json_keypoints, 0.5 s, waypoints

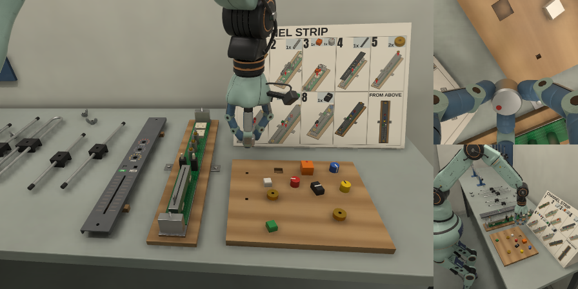R 501 -76 65, 0 -1 -100, -73 68 0, 21, tips 0 -19 146, 17 11 146, -14 8 145. Base. Camera -8 -227 404, 76 34 -56, 38 -92 -5
{"arm": {"points": [500.8, -75.2, 185.3, 515.7, -89.9, 65.3, 485.8, -61.9, 65.2], "thumb": [0.0, -19.2, 146.2], "index": [17.2, 10.9, 146.3], "middle": [-13.8, 8.1, 145.5]}, "base": [0.0, 0.0, 0.000]}

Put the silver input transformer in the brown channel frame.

{"arm": {"points": [523.2, 4.2, 190.9, 532.7, -5.0, 70.9, 513.6, 12.9, 70.8], "thumb": [0.0, 5.3, 132.7], "index": [-12.8, -8.1, 124.3], "middle": [12.7, -7.5, 126.0]}}
